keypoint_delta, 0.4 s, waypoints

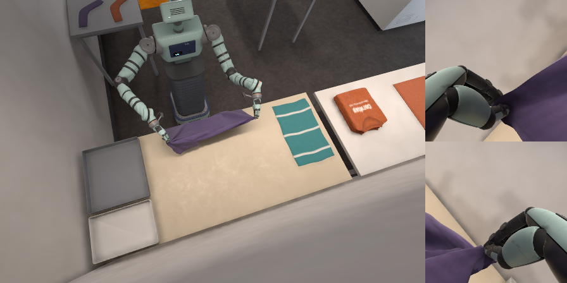R -249 1203 441, 35 82 -46, 49 -58 -65, 0, tips 15 39 102, 18 44 105, 6 43 104. L 318 1198 613, 7 82 -57, -10 58 81, 0, tips 16 -36 103, 19 -48 106, 7 -45 105. Base. Camera 1430, 2 94 34, 100 -3 0

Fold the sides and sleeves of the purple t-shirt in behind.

R502501500499500500499500500t502527483i498480488m499492496 L500501499500500499500500499t501472483i497524487m497511494
